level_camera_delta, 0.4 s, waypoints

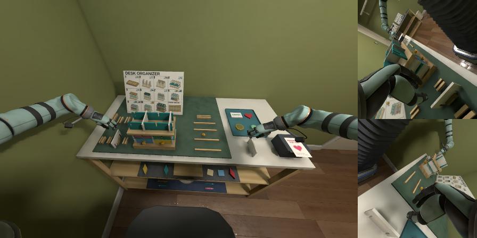R 388 507 360, 0 98 18, -99 -2 10, 20, tips 13 23 104, 18 56 106, 3 56 105. L -368 494 408, 1 99 17, -100 0 4, 20, tips 12 -22 105, 18 -55 105, 3 -56 105. Base. Camera 1437, 0 72 69, 100 0 0

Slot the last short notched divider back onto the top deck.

R533538498500500498500t500500500i500501500m500499500 L493537499500501500501t500500499i500500500m500501500 B500500500
